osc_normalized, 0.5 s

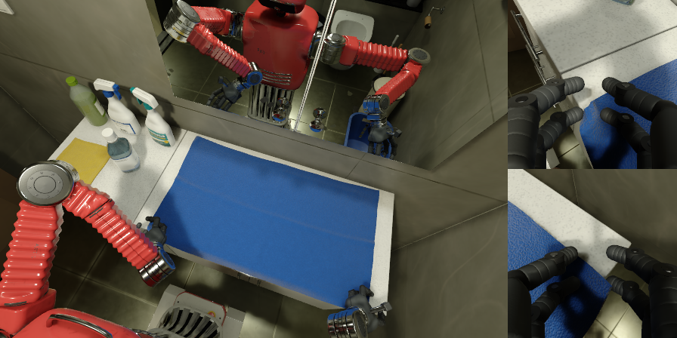R 414 -582 29, 43 -51 -74, -77 -64 -1, 28, tips 18 -22 146, 18 22 147, -18 22 146, -18 -22 146. L 408 187 27, 50 62 -61, 83 -54 13, 17, tips 19 17 146, 18 -16 146, -18 -17 146, -18 17 146. Camera 257 -206 922, 48 11 -87, 32 -95 5

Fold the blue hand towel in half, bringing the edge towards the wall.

[0.002, 0.000, 0.001, 0.000, 0.000, 0.000, 0.55, 0.000, 0.000, 0.000, 0.000, 0.000, 0.000, 0.000, 0.000, 0.000, 0.000, 0.000, 0.000, 0.009, -0.005, 0.010, 0.084, 0.142, 0.001, 0.70, 0.000, 0.026, 0.011, 0.000, -0.036, 0.015, 0.000, -0.035, 0.013, 0.000, 0.031, 0.013]
